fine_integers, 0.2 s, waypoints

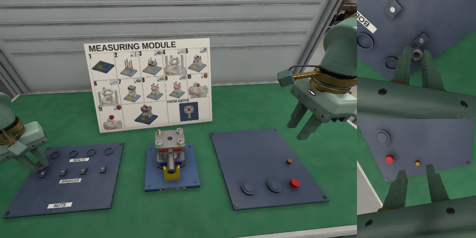R 469 -295 142, 0 0 -100, 100 8 0, 30. L 445 392 27, 0 0 -100, -64 77 0, 16. Base. Camera 186 0 429, 75 0 -67, 0 -100 0
46904,-29481,14157,-21286,-23084,19,2984,44510,39166,2677,10705,-29506,-5,1630,0,0,0

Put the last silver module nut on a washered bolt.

46872,-29504,14171,-21264,-23096,-3,2984,44591,39172,4237,10963,-29424,-3,29,-12,-2,0
